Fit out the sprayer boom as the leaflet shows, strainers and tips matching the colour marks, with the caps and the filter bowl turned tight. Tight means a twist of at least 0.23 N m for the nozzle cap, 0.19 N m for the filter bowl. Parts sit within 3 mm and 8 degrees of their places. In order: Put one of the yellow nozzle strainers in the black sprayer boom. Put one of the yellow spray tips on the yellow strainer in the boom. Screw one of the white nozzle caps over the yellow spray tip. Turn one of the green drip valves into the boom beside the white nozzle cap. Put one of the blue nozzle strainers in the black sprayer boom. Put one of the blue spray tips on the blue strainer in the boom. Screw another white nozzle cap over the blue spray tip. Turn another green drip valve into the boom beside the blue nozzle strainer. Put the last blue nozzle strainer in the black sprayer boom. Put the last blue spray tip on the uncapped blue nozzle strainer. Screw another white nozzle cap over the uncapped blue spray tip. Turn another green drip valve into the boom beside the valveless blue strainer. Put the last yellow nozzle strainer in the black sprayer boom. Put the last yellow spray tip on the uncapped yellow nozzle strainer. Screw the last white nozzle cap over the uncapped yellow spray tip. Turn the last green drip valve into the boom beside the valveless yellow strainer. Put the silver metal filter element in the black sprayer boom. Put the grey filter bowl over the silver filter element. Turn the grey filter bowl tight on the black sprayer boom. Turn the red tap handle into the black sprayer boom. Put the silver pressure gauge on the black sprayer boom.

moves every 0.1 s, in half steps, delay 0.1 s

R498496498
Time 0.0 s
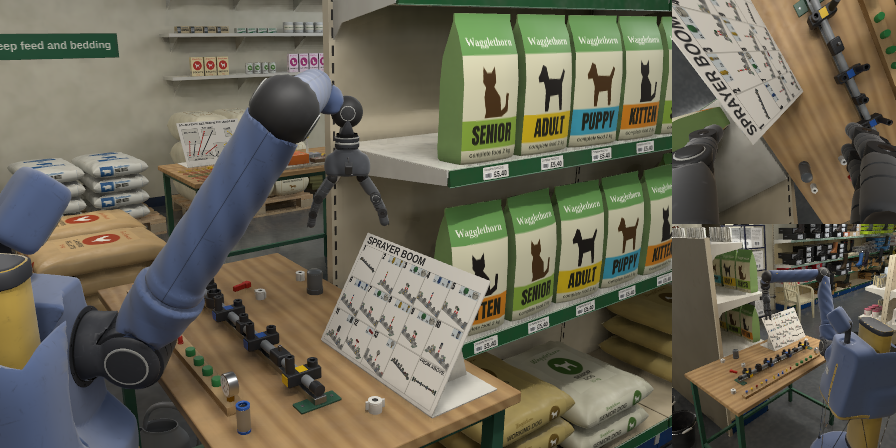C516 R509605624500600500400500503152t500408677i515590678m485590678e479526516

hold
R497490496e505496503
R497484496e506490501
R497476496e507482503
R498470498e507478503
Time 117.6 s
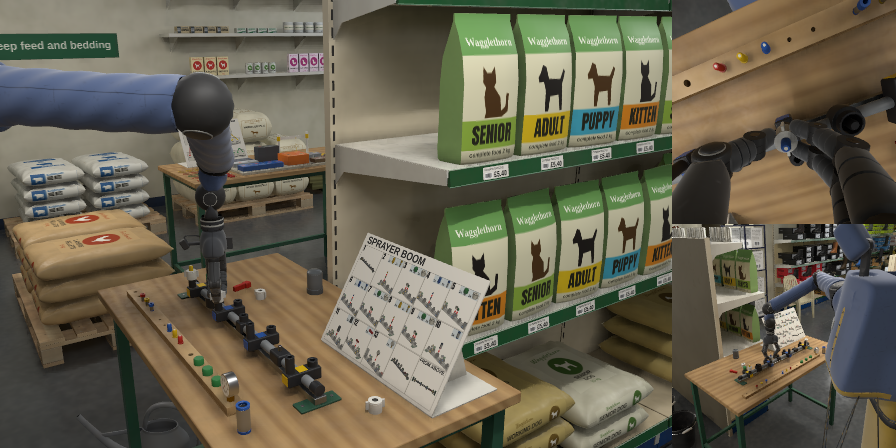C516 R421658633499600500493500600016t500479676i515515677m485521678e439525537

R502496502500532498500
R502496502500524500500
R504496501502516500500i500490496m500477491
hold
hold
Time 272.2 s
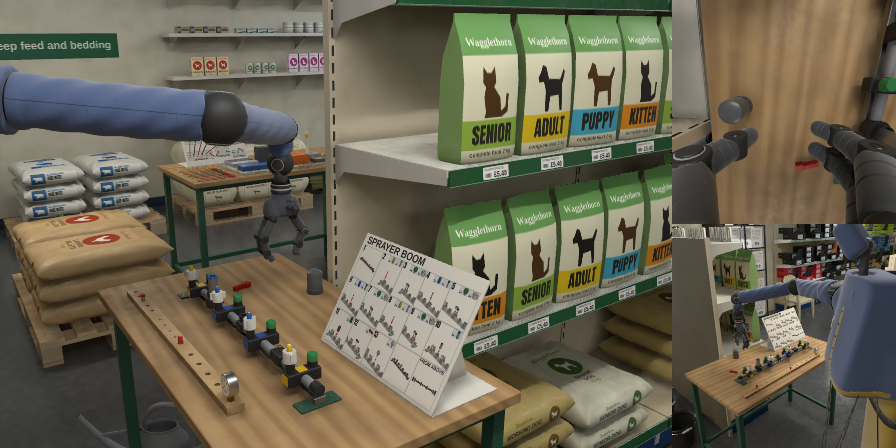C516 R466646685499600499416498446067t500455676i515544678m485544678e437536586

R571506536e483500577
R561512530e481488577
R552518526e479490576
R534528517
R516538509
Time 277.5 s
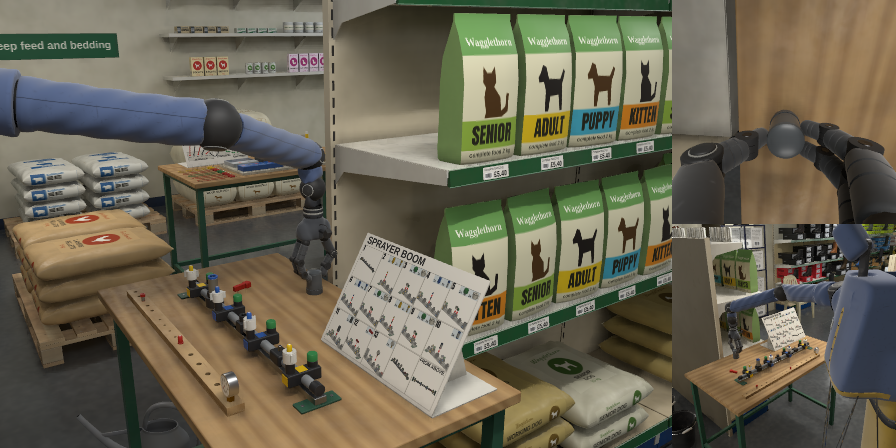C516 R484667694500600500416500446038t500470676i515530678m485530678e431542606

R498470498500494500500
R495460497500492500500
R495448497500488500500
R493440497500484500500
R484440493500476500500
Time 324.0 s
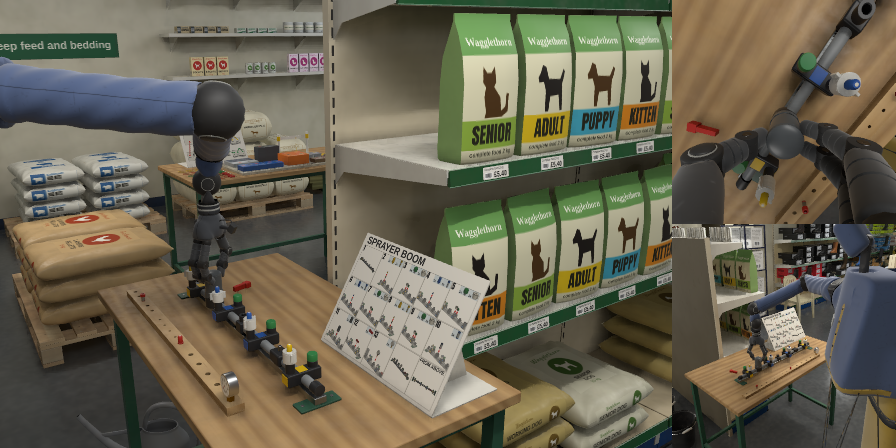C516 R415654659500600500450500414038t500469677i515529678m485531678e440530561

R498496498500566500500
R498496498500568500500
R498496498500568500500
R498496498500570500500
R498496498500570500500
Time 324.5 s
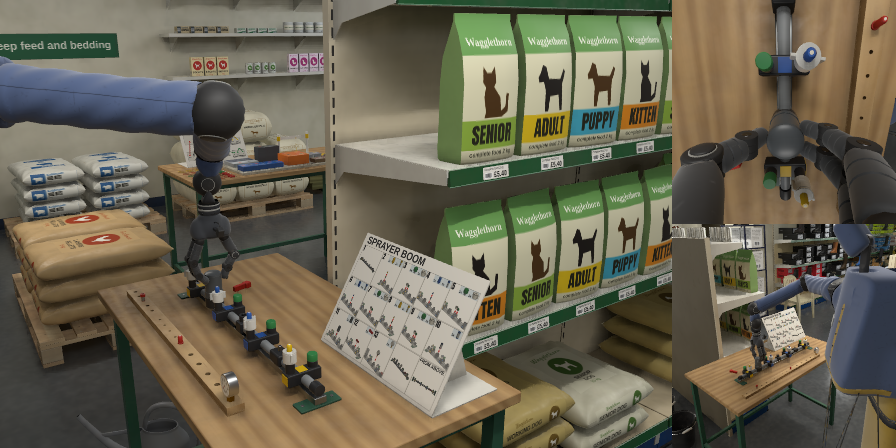C516 R415654658500600500409500458038t500469677i515529678m485531678e440530561

R498496498500570500500
R498496498500568500500
R498496498500568498500e500496502
R498496498500568498500
R498496498500570500500
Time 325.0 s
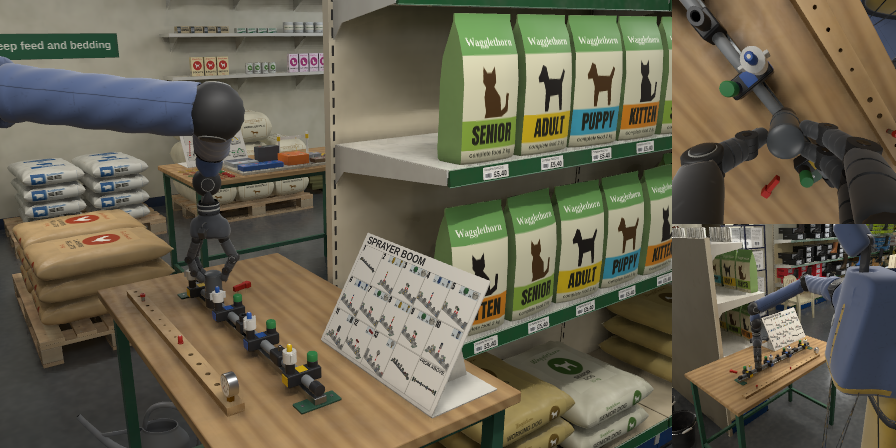C516 R415654658500600500402500521038t500469677i515529678m485531678e440530561

R498496498500568500500
R498496498500562500500
R498496498500552500500
R498496498500542500500
R500496500500530498500
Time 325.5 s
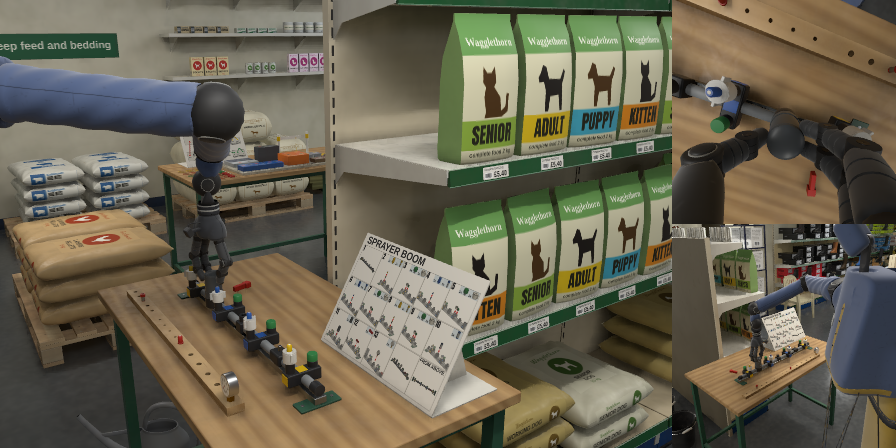C516 R414654658499600499427500569038t500469676i515528678m485531678e440530560

R500496502500518498500
Ri500491497m500486496
R502496502
hold
Rt500511497i500493498m500489498
Rt500504499i500498499m500496499
Rt500499500i500501500m500501500
Rt500498500i500502500m500502500
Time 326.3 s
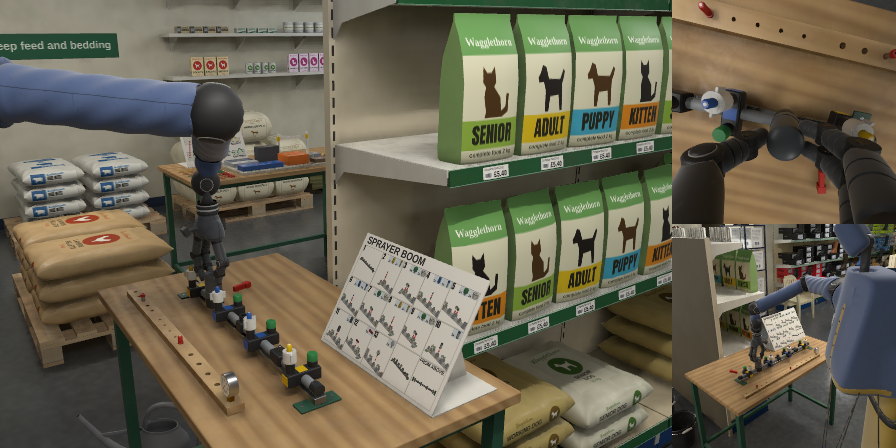C516 R414654658500600499434500575039t500469677i515528678m485532678e440531560

Rt500497500i500502500m500503500
Rt500496500i500503500m500504500
Rt500488500i500513500m500511500
Rt500490500i500514499m500508500
Ri500510500
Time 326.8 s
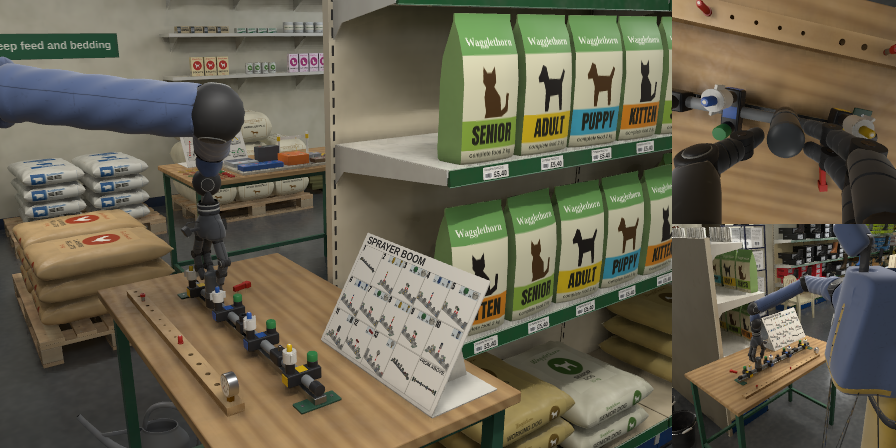C516 R415654658500600499435500576060t500458677i515540678m485541678e440531560

Rt500498500i500503500
Ri500499500
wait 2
R498488498e500510492
R498478498
R498466498
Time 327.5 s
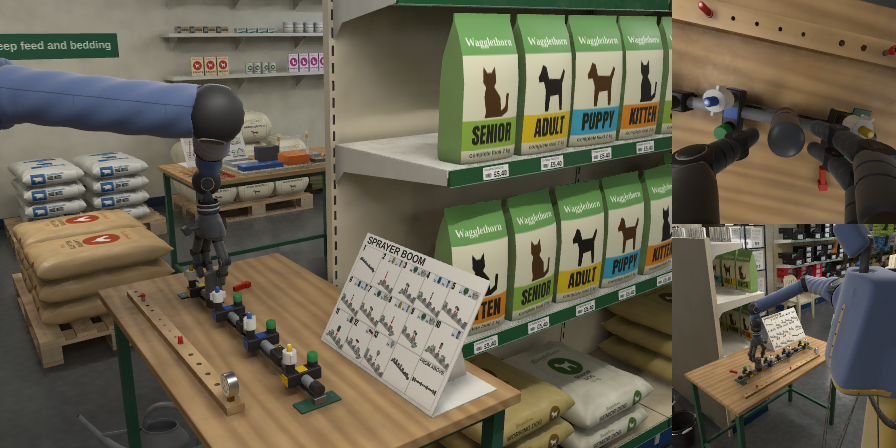C516 R415653658500600499435500576064t500456677i515543678m485542678e440531560

R498454502
R501446514500498500500
R506448529500496500500
R513472554500496500500
R520498576500494500500
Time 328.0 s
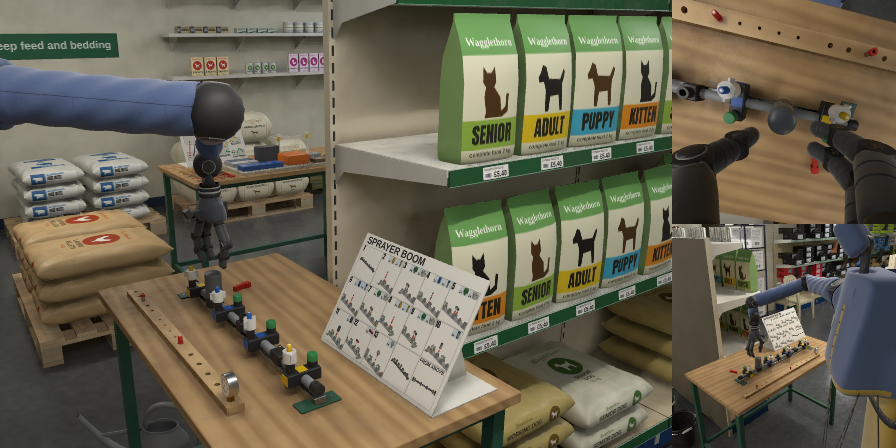C516 R416642662500600500434500575064t500456677i515543678m485542678e440530560

R524512585500492500500e494518579
R524514587500492498500
R524510587500494498500e489502582
R523510583502494498500
R526510585502492498500e485490585
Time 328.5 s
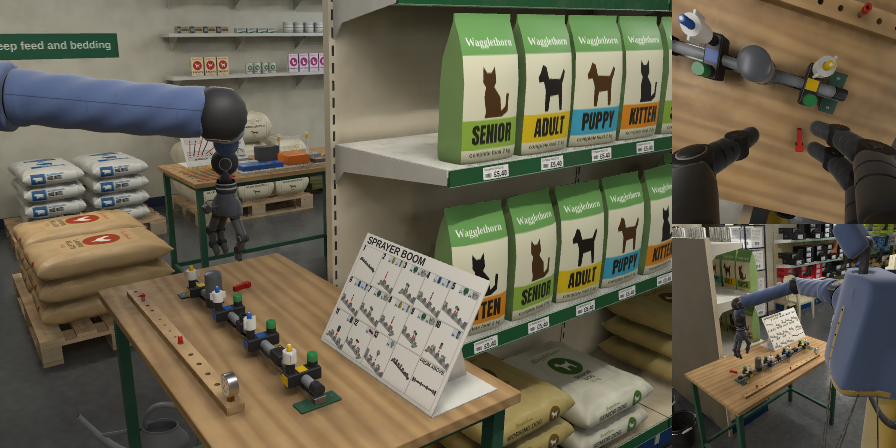C516 R423645685499600499429500571064t500456677i515543678m485542678e438533580

R525518581502492498500
R525526579502494498500e478506582
R518544566502496498500
R508560539502496498500
R503564516
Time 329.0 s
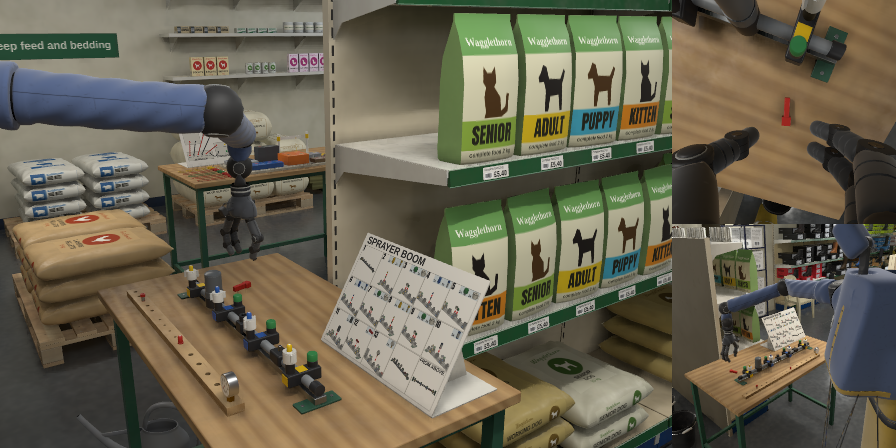C516 R430654705499600499425500566064t500456677i515543678m485542678e433534601

R500558500
R497550495
R497538495
R498530498
R498520498
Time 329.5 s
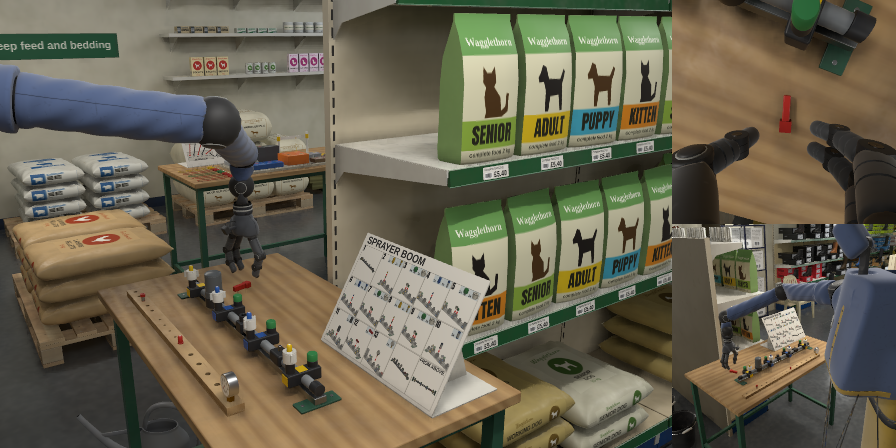C516 R430668706500600499425500566064t500456677i515543678m485542678e431541606

R496514499
hold
hold
hold
R498496498
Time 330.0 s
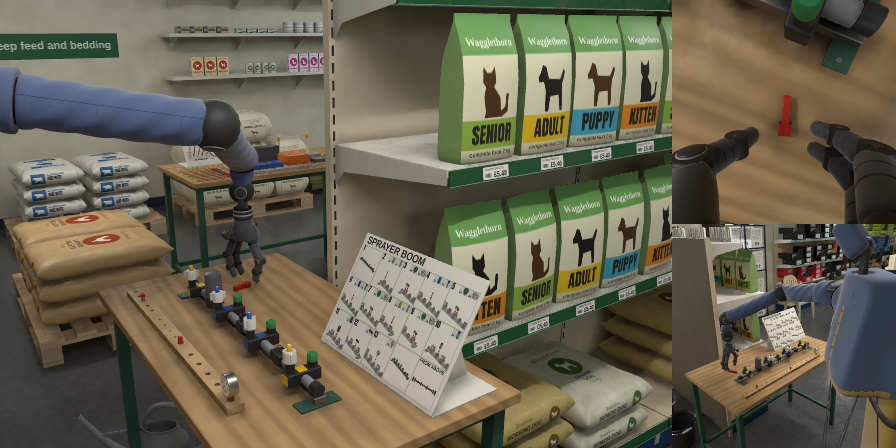C516 R430671706500600500425500566064t500456677i515543678m485542678e431542606

Rt500504500i500496500m500496500
R498500498t500512500i500488500m500488500
R498504498t500512500i500488500m500488500
R498510498t500507500i500493500m500494500
R498514500t500505499i500497499m500496499
R498518498t500503500i500497500m500496500
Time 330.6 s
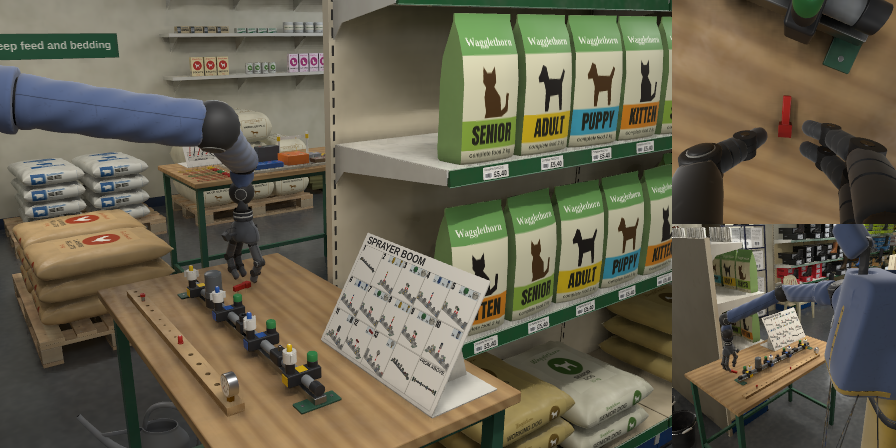C516 R430673707500600500425500566042t500467677i515532678m485532678e430544607

R498518498t500504499m500496499e493508514
R498514498t500509498i500493499m500493499
R498506500t500501500i500499500m500499500
R497502496t500498501i500500501
Ri500501501
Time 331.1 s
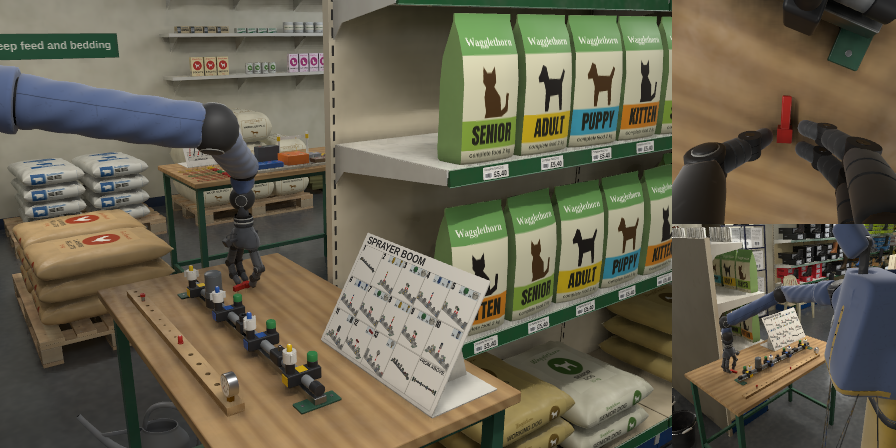C516 R430677707500600499425500566029t500475675i515527677m485526677e429545608

hold
hold
Rt500505500i500494500m500496500
R495498497
Rt500505500i500494500m500496500
Rt500505500i500494500m500496500
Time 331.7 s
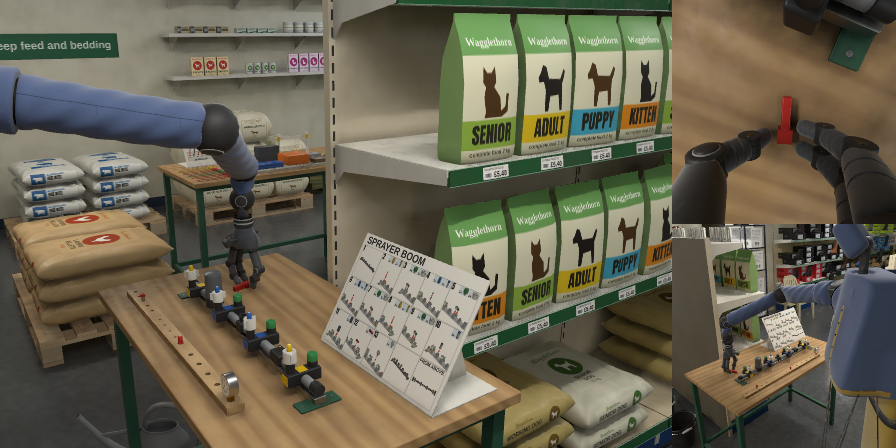C516 R430678707500600500425500566028t500474677i515524678m485525678e429545608

Rt500505500i500494500m500496500
Rt500505500i500494500m500496500
Rt500505500i500494500m500496500
Rt500500499i500499499m500496500
Rt500499500m500496500
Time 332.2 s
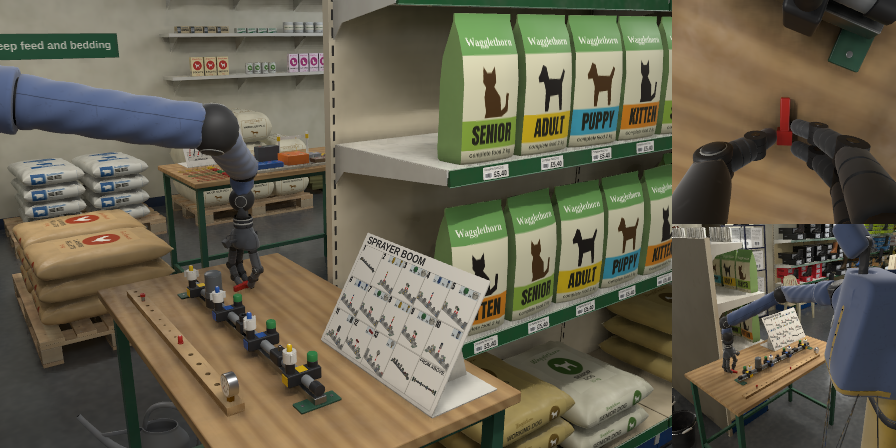C516 R430678707500600500425500566016t500480677i515518679m485520678e429545608

Rt500503499i500496499m500499500
R498496498t500509498i500493499m500498499
Rt500511496i500491498m500496498
R498494498m500495498e498514502
R498490498t500509497i500491497m500494498
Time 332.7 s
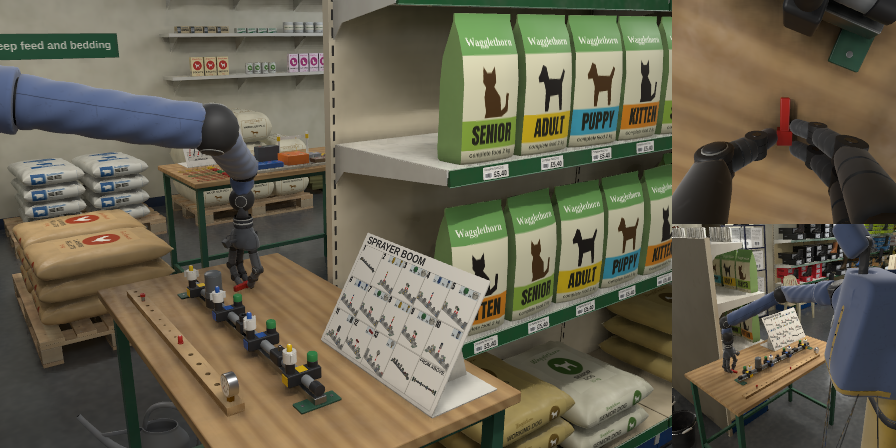C516 R430678707500600500425500566014t500481677i515517679m485518678e429545608

R497482496
R498468500500498500500
R498460498
R498448498500498500500
R496436499500496500500
